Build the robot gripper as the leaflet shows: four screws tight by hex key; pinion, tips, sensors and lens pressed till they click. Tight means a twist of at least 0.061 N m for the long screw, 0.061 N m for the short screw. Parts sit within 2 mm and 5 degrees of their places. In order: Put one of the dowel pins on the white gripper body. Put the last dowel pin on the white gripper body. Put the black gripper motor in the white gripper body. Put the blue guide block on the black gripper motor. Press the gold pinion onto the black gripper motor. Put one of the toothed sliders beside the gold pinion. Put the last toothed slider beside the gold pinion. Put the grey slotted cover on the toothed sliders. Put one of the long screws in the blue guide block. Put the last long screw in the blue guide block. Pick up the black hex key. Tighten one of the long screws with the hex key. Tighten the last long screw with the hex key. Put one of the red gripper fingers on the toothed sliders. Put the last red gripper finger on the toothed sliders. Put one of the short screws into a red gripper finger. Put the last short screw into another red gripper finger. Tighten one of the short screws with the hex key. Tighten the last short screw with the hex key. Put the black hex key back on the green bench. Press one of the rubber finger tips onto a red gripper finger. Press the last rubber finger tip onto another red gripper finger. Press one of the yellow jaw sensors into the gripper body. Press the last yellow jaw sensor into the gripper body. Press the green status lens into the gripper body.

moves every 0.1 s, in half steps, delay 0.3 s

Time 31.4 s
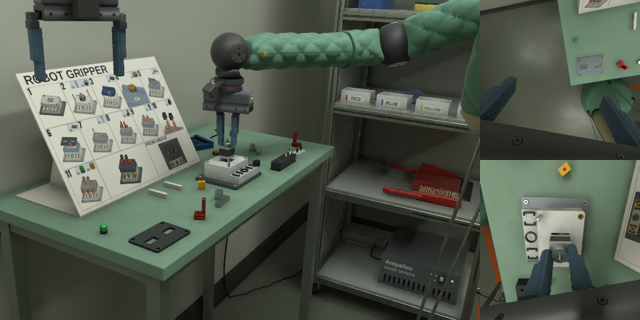C520 R494591532501600500404501527021e608532588 L439538436500600500580500561110e485445323

R504506498
R503506500
R503506500
R503508500
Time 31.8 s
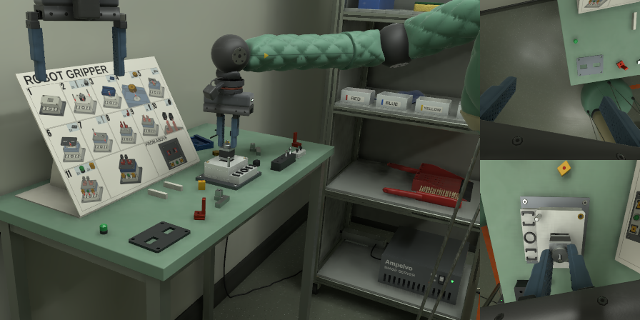C520 R495593533500600500404500527021e609532588 L439538436500600500580500561110e485445323

R503508500
R503506500
R503504500
R503506500
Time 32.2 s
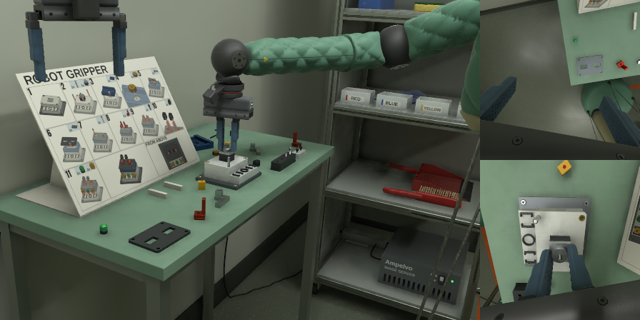C520 R494595533500600499404500527021e609534588 L439538436500600500580500561110e485445323

R503506500
R503506500
R503506500
R503508500
